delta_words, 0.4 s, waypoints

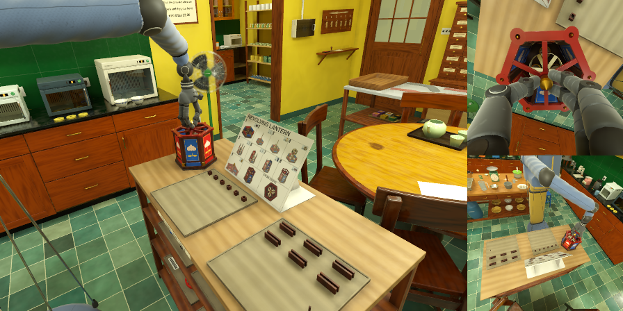R -230 466 1291, 1 100 -1, -58 0 -82, 13, tips 0 -20 176, 15 15 177, -15 17 178. Base. Camera 679, -2 45 89, 100 5 0

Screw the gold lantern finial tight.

R right 2 near 2 tipaway 1 cw 40 tipright 1 close 13t500521491i500487495m500484494
